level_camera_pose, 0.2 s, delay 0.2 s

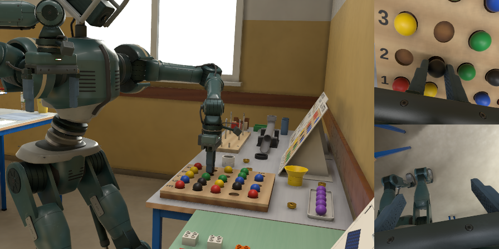R -313 129 953, 0 100 0, -59 0 -81, 110. L 94 379 1344, 0 100 0, -28 0 -96, 27. Base. Camera 431, 1 17 99, 100 -4 0
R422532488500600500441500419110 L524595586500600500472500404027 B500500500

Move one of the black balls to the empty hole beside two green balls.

L536593583500600500472500404001
